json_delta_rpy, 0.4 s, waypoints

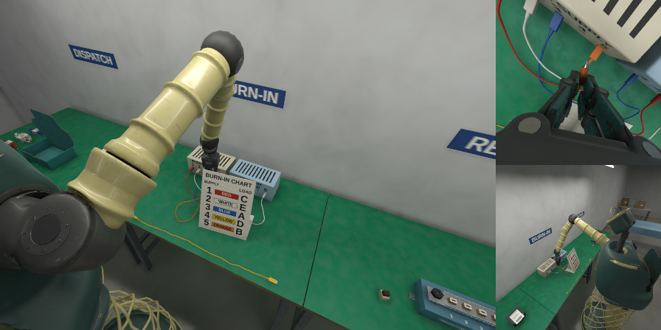R 714 -302 118, 1 0 -100, -1 -100 0, 11. Base. Camera -126 -536 945, 76 4 -65, 10 -99 5

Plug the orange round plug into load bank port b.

{"arm": {"position": {"x": -24.1, "y": -104.1, "z": -31.4}, "rotation": {"roll": 0.1, "pitch": 0.2, "yaw": -15.7}, "grip": 0.00}, "base": {"forward": 0.2, "left": 0.0, "turn_left": 0.0}}
